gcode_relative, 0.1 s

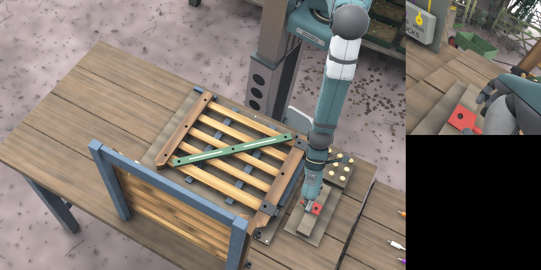R 382 -513 60, 27 5 -96, 16 -99 -1, 30, tips 16 16 107, 16 78 107, 6 43 74. Base. Camera 464 -1181 1397, -34 41 -85, 77 64 0

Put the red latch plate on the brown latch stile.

G91 G1 X0.0 Y0.0 Z0.0 A0.0 B0.0 C0.0 S30.1
